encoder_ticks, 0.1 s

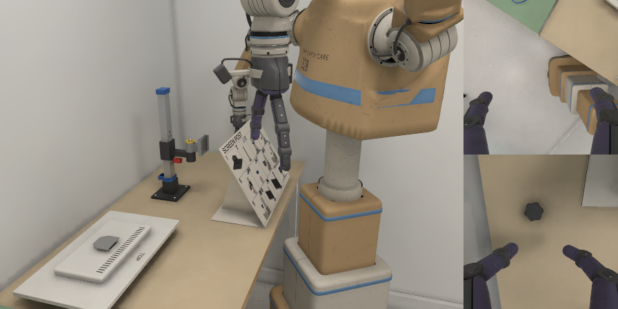R joints 52 84 -123 68 -20 17 32, 121 -671 854, 0 1 -100, 57 82 1, 59, tips 0 -39 146, 0 37 146. L joints -26 146 27 114 -55 38 -117, 350 346 1226, 0 0 -100, 0 -100 0, 126, tips 0 75 146, 0 -74 147. Torso joints 662. Base. Camera 558 925 1447, -23 -91 -36, -97 25 -3
2640,2999,649,2823,1822,2242,2415,59,0,-39,146,0,37,146,1755,3714,2351,3341,1427,2485,718,126,0,75,146,0,-74,147,662,0,0,2048

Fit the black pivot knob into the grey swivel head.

2588,3021,638,2859,1895,2221,2434,60,0,-38,146,0,38,147,1754,3715,2351,3341,1427,2484,718,126,0,75,146,0,-74,147,662,0,0,2048
